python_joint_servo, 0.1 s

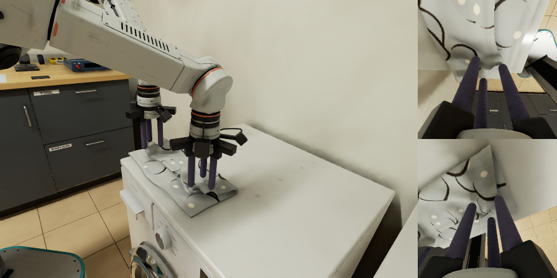R joints 113 -13 28 49 1 -79 -7, 735 48 57, 0 1 -100, 88 -48 0, 42. L joints 136 35 30 113 -44 -63 36, 550 219 57, 0 -1 -100, -49 -87 0, 42. Torso joints 693. Camera 777 -424 406, -6 90 -44, 99 10 6
right.servo_j([1.979, -0.229, 0.482, 0.854, 0.010, -1.374, -0.118])
right.gripper.move(0.042)
left.servo_j([2.380, 0.616, 0.526, 1.969, -0.769, -1.098, 0.625])
left.gripper.move(0.042)
torso.move(0.693)

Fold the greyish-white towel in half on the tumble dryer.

right.servo_j([2.000, -0.226, 0.490, 0.853, 0.025, -1.403, -0.110])
left.servo_j([2.404, 0.623, 0.535, 1.966, -0.736, -1.134, 0.624])
